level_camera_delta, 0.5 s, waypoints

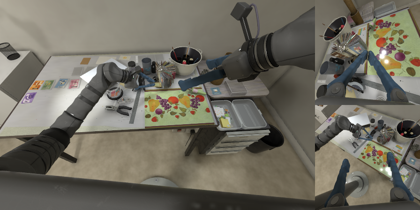R 125 275 318, -46 73 50, 72 -2 69, 124. L -31 533 540, 74 59 33, -1 50 -87, 0. Camera 667, 0 81 59, 100 0 0

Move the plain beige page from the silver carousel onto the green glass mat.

R500500500500500500500 L561547443545515498500
